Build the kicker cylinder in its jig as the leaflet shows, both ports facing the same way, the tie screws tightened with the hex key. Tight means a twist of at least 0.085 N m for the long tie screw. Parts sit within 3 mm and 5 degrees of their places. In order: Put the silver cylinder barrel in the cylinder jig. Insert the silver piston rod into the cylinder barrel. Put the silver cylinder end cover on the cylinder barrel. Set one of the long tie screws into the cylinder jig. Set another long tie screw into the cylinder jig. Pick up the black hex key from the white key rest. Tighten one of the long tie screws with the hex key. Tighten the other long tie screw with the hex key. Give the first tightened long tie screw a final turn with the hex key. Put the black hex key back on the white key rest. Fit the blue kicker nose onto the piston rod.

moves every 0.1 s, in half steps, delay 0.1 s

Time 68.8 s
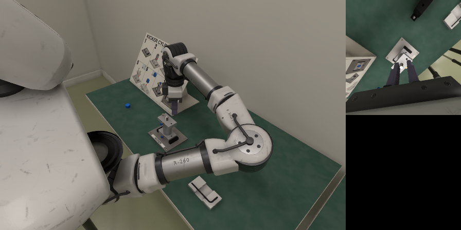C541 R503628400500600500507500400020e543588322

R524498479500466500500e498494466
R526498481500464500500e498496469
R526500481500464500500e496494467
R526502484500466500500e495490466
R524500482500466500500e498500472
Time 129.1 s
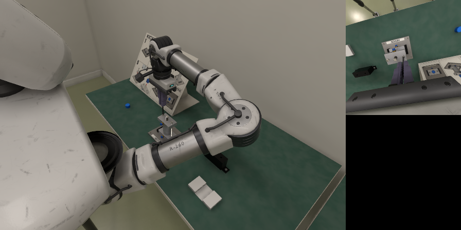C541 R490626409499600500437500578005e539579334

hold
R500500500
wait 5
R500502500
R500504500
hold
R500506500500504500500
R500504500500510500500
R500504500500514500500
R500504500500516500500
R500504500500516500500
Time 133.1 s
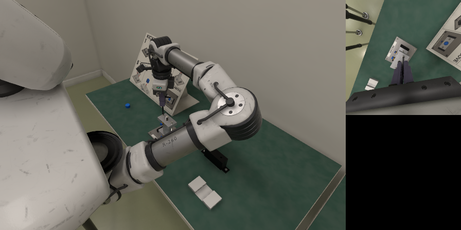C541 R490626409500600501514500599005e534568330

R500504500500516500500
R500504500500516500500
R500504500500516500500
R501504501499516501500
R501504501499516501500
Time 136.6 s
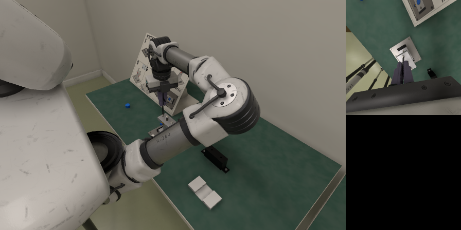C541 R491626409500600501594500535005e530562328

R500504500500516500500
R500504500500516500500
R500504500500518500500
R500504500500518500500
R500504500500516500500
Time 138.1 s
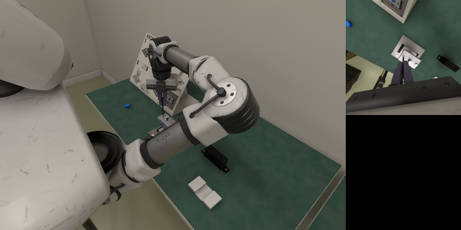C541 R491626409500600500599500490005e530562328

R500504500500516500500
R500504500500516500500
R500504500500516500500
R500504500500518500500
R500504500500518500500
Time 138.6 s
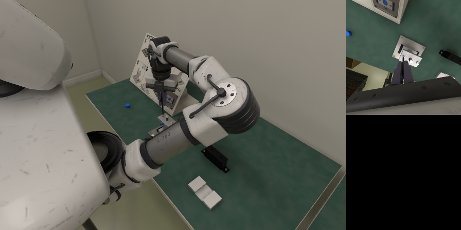C541 R491626409501600500597500475005e530562328

R500504500500516500500
R500504500500516500500
R500504500500516500500
R500506500500516500500
R500504500500518500500
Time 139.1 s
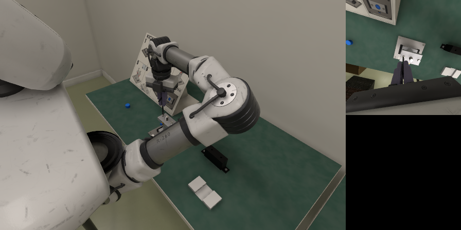C541 R491626409501600500592500461005e530562328

R500504500500518500500
R500504500500516500500
R500504500500516500500
R500504500500516500500
R500504500500516500500
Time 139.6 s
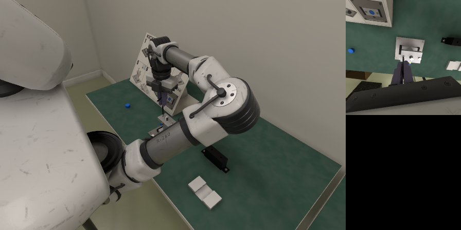C541 R491626409501600501585500447005e530562328

R500504500500516500500
R500504500500516500500
R500504500500518500500
R500506500500518500500
R500504500500516500500
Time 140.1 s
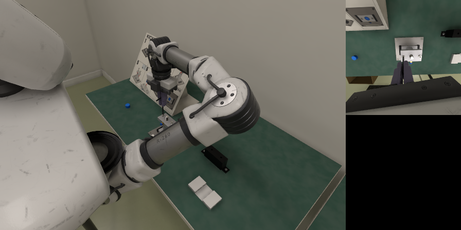C541 R491626409501600501576500435005e530562328

R500504500500516500500
R500504500499516501500
R500504500499516501500
R500504500499516499500
R500504500499516499500
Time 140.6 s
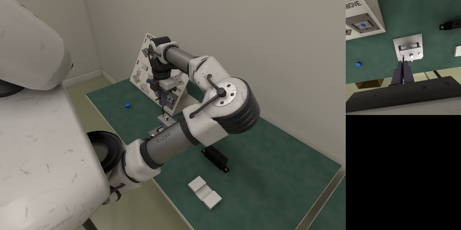C541 R491626409500600500565500424005e530562328

R500504500500516500500
R500504500500518500500
R500504500500518500500
R500504500500512500500
R500504500500506500500
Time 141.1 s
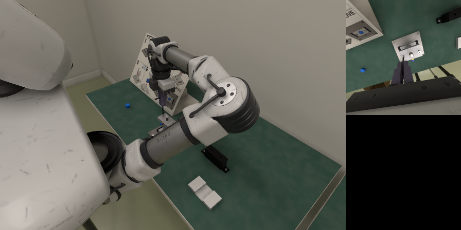C541 R491626409501600500552499415005e530562328

hold
hold
R500498500
R500496500
R500494500e506506500
R500492500e506508500
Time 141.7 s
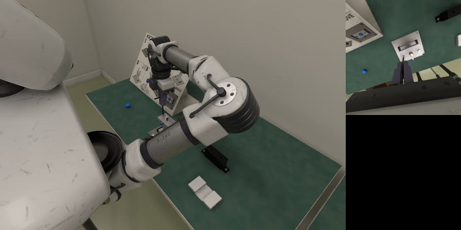C541 R491626409501600500550499413005e530562328

R500494500e503504500
Re503502500
hold
hold
R500500500500480500500e520534509
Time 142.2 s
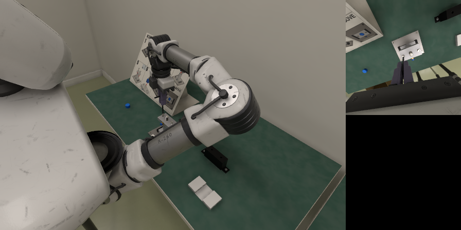C541 R491624409501600500550499413005e530563329

R500500500500446500500e548586526
R501500501500422500500e547594532
R501500501500414500500
R500500500500414500500
R500500500500414500500e510526510
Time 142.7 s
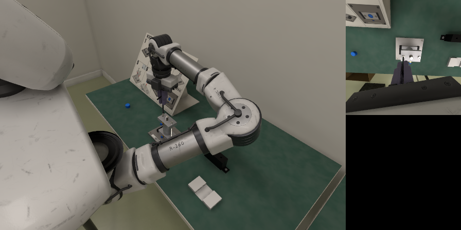C541 R491624409501600500586500449005e539579334

R500502500500414500500
R499500499500414500500
R500500500500414500500e505528514
R500500500500414500500e500504503
R500502500500414500500e500498497
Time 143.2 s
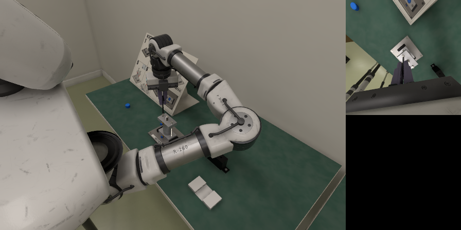C541 R491624409500600501596500528005e541587337

R500500500500414500500e501504501
R500500500500414500500e499496499
R499500501500414500500
R499500499500414500500e500500500
R500500500500414500500e499496499
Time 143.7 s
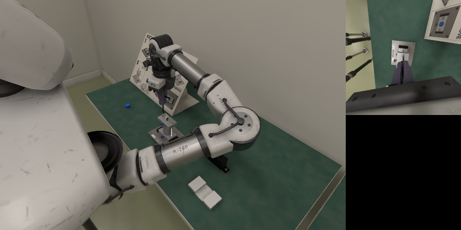C541 R491624409500600501545500589005e541588337

R500500500500432500500
R499500501500468500500
R500500500500492500500
hold
hold
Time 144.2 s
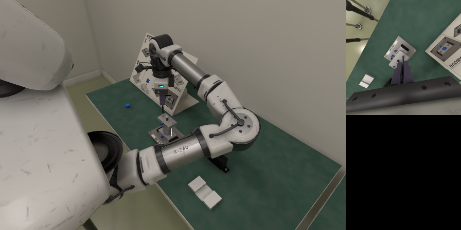C541 R490624410499600500500500600005e541589338

hold
hold
R500502500
R500504500
R500506500
hold
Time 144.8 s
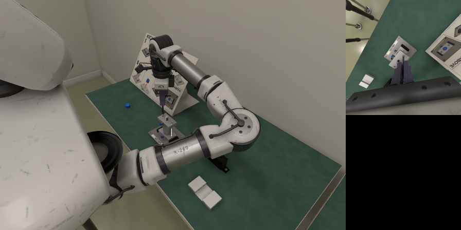C541 R490625409499600500500500600005e541589338

R500504500
R500504500
R500506500
hold
R500506500
hold
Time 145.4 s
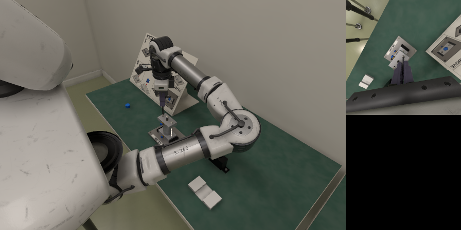C541 R490626409499600501500499600005e542589338

hold
R500504500
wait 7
R500502500
hold
R501500501
hold
hold
R500500503
hold
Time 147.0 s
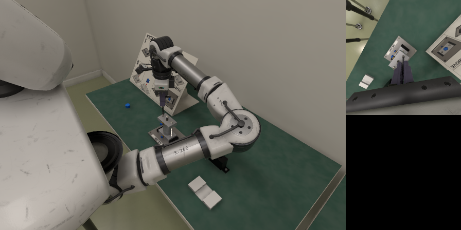C541 R491626409499600500500500600005e542589338

R500498500
R500498500
hold
hold
R500504500
hold
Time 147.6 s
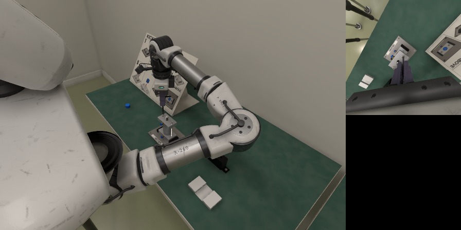C541 R491626410499600500500500600005e542589338

R501506501
R501504501500504500500
R500504500500512500500
R500504500501516499500
R500504500501518499500
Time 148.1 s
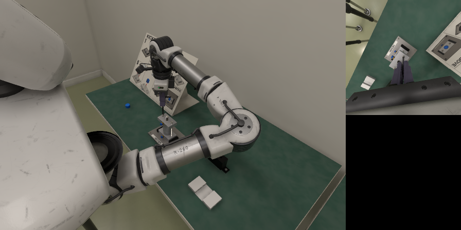C541 R490626409499600500506500600005e542589338

R500506500500520500500
R500504500500520500500
R500504500500518500500
R500506500500518500500
R500504500500518500500
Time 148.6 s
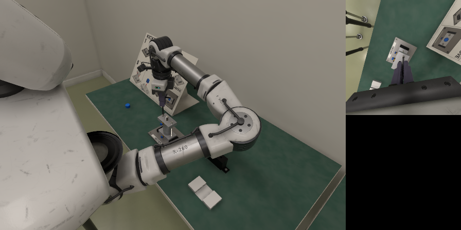C541 R490626409500600501523499597005e541587337

R500504500500518500500
R500506500500520500500
R500506500500520500500
R500504500500514500500
hold
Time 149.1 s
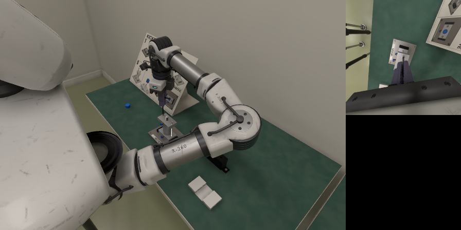C541 R490626409500600501539499592005e540584336

R501502499
hold
R500500500
hold
hold
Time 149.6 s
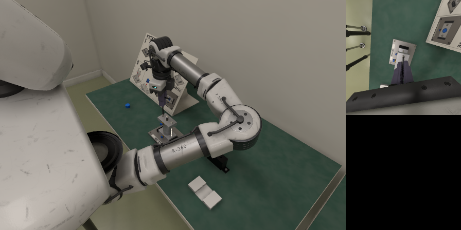C541 R490626409500600501540499592005e540584335

R501500501
hold
hold
R500500500500502500500
hold
R500500500500500500500
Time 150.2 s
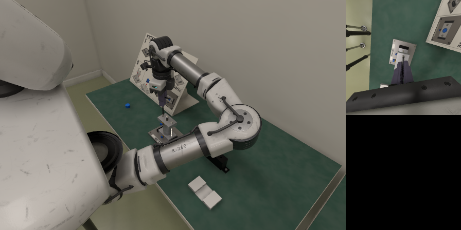C541 R491626409500600501541500591005e540584335

R500502500
R500504500
R500506500
R501506501500496500500
R500504500500488500500
R500504500500484500500
R500506500500482500500
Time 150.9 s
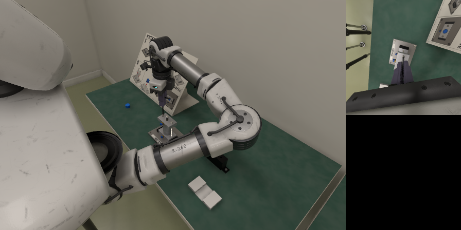C541 R490626409500600500537500593005e540585336

R500504500500480500500
R500504500500480500500
R500502500500482500500
R500502500500482500500
R500504500500482500500
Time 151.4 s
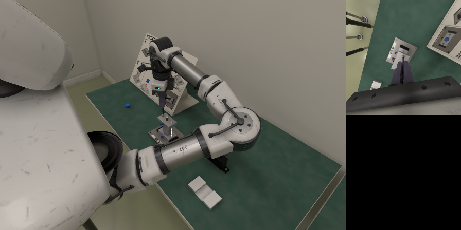C541 R490627409500600500520500598005e541587337

R500504500500482500500
R500506500500482500500
R500504500500482500500
R500500500500508500500
hold
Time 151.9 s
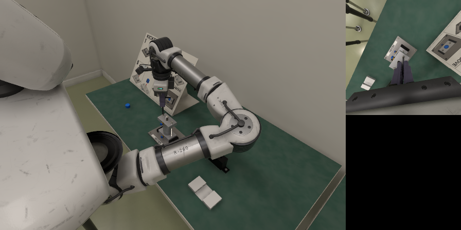C541 R490627409500600501503499600005e542589337

hold
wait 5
R500502500
R500502500500502500500
R500502500500506500500
R500502500500510500500
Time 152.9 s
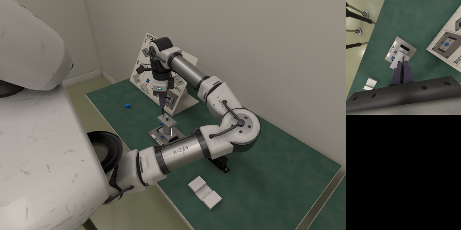C541 R490627409500600501511499599005e541588337

R500502500500512500500
R500502500500512500500
R500500500500512500500
R500500500500512500500
R500502500500512500500
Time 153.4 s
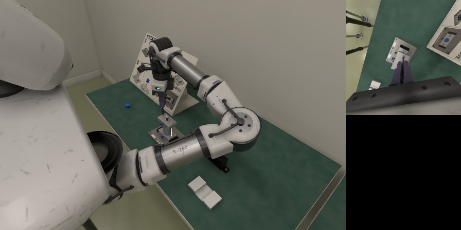C541 R490627409500600501521499598005e541587336

R500502500500510500500
R500502500500510500500
R500502500500512500500
R500500500500512500500
R500500500500512500500
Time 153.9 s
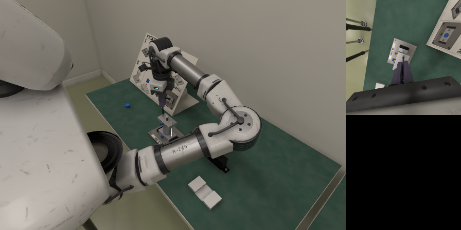C541 R490627409500600501531499595005e541585336

R500502500500512500500
R500500500500510500500
R500500500500510500500
R500502500500512500500
R500502500500512500500
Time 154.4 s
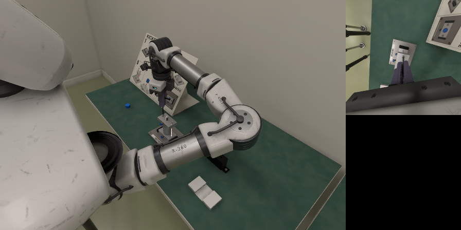C541 R490627409500600501541499591005e540584335

R500500500500512500500
R500500500500512500500
R500502500500510500500
R500502500500510500500
R500500500500512500500
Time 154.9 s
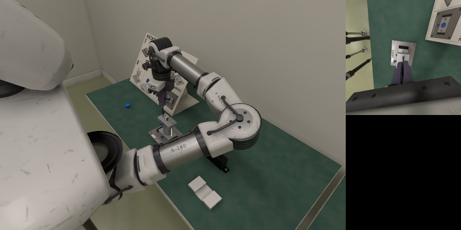C541 R490627409500600501551499586005e540583335

R500500500500512500500
R500502500500512500500
R500502500500512500500
R501502501499510501500
R501502501499510501500
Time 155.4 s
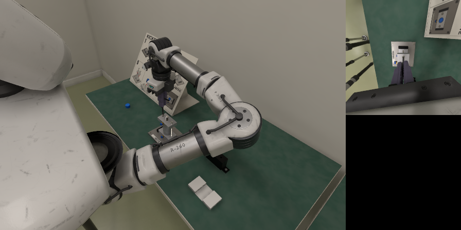C541 R490627409500600501560499580005e539581334

R500502500500512500500
R500500500501512499500
R500500500500512500500
R500500500500512500500
R500500500500512500500
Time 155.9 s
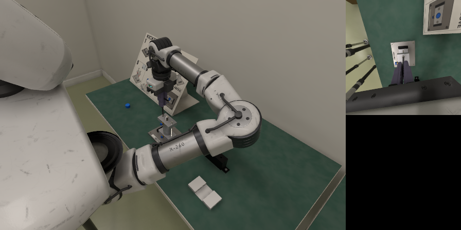C541 R491627409500600501569500573005e539580334

R500502500500510500500
R500502500500510500500
R500502500500512500500
R500502500500512500500
R500500500500512500500
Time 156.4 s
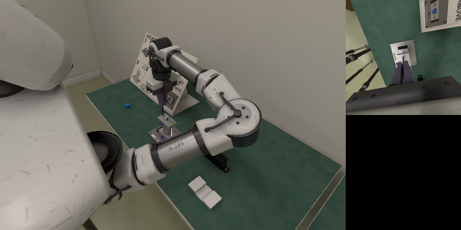C541 R491627409500600501576500565005e538578333

R500500500500512500500
R500502500500510500500
R500502500500510500500
R500502500500512500500
R500502500500512500500
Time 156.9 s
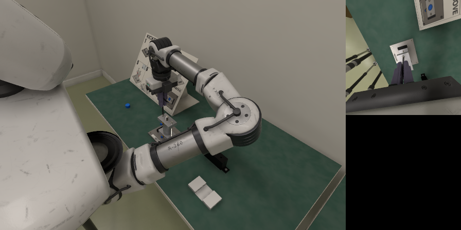C541 R491627409500600501583499556005e538577332

R500500500500512500500
R500500500500512500500
R500502500500510500500
R500502500500510500500
R500500500500512500500
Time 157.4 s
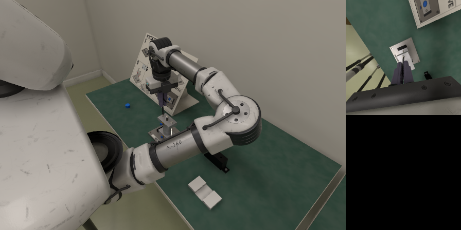C541 R491627409500600501588500547005e537575332

R500500500500512500500
R500500500500512500500
R500502500500512500500
R500502500500512500500
R500502500500510500500
